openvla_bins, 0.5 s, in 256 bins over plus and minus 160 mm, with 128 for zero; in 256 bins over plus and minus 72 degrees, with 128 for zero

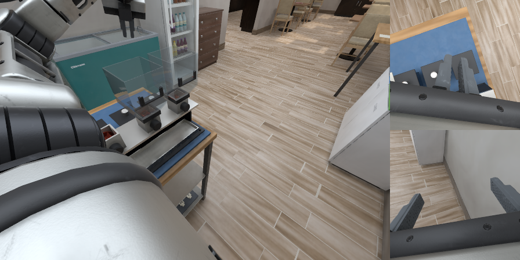R 516 83 -12, 80 16 58, 52 31 -80, 110. L -231 -337 514, -29 29 91, 94 -9 33, 13. Base. Head 45 46. Camera 511, 0 -70 -72

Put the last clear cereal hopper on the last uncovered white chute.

128 128 128 128 128 128 255 128 128 128 128 128 128 29 101 128 130 128 128
